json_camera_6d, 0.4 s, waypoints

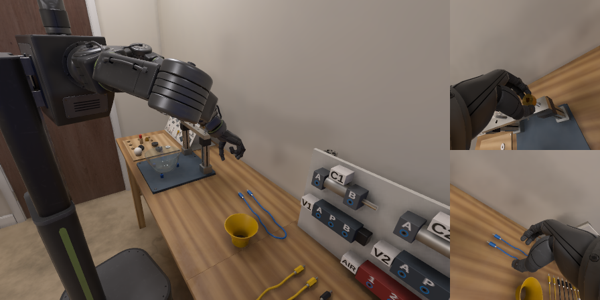R 20 24 805, -2 90 44, 95 -12 28, 41, tips 13 12 105, 20 66 105, 5 66 105, -8 33 55, -18 33 50. L -92 -120 1001, -2 90 44, -68 31 -66, 18, tips 12 -22 104, 20 -54 105, 5 -53 104, -9 -36 47, -18 -35 43. Base. Camera 590, 2 -90 -44
{"right": {"position": [0.020, 0.024, 0.805], "rotation": [-0.304, -0.425, 0.853, 0.952, -0.120, 0.280], "gripper": 0.041, "thumb": [0.013, 0.012, 0.105], "index": [0.020, 0.066, 0.105], "middle": [0.005, 0.066, 0.105], "ring": [-0.008, 0.033, 0.055], "little": [-0.018, 0.033, 0.050]}, "left": {"position": [-0.092, -0.120, 1.001], "rotation": [0.734, 0.315, -0.602, -0.679, 0.312, -0.665], "gripper": 0.018, "thumb": [0.012, -0.022, 0.104], "index": [0.020, -0.054, 0.105], "middle": [0.005, -0.053, 0.104], "ring": [-0.009, -0.036, 0.047], "little": [-0.018, -0.035, 0.043]}, "base": [0.000, 0.000, 0.000]}

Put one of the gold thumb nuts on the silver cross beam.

{"right": {"position": [0.020, 0.023, 0.806], "rotation": [-0.307, -0.423, 0.852, 0.951, -0.120, 0.283], "gripper": 0.041, "thumb": [0.013, 0.013, 0.105], "index": [0.020, 0.066, 0.105], "middle": [0.005, 0.066, 0.105], "ring": [-0.008, 0.033, 0.054], "little": [-0.018, 0.033, 0.049]}, "left": {"position": [-0.092, -0.119, 1.004], "rotation": [0.734, 0.313, -0.602, -0.679, 0.314, -0.664], "gripper": 0.004, "thumb": [0.014, -0.034, 0.101], "index": [0.019, -0.047, 0.104], "middle": [0.005, -0.047, 0.103], "ring": [-0.008, -0.035, 0.048], "little": [-0.018, -0.035, 0.043]}, "base": [0.000, 0.000, 0.000]}
